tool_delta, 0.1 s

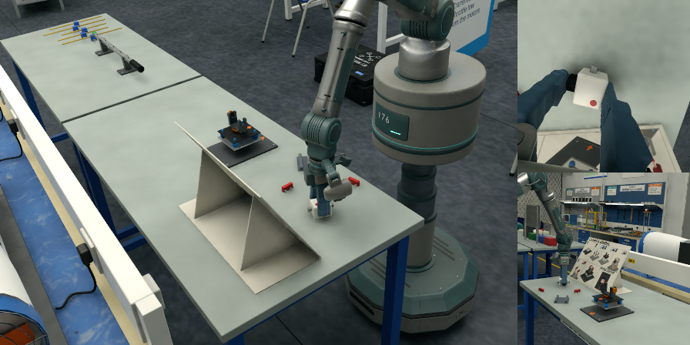R 93 887 1095, 0 100 0, 19 0 -98, 55. Base. Camera 915, -5 56 82, 100 9 0

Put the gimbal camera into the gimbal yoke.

R500500498500500500491 B500500500
